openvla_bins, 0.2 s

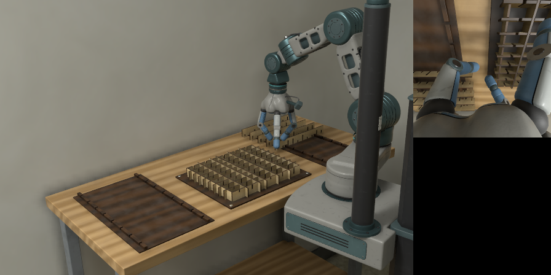R 242 -6 1874, 3 93 36, -99 -2 13, 25, tips 0 -22 157, 124 0 138, 0 22 157, -124 0 138. Base. Camera 776, -4 -93 -37

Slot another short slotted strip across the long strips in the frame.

160 112 164 131 189 149 39 128 128 128 128 128 128 128 128 128 128 128 128 128 128 128
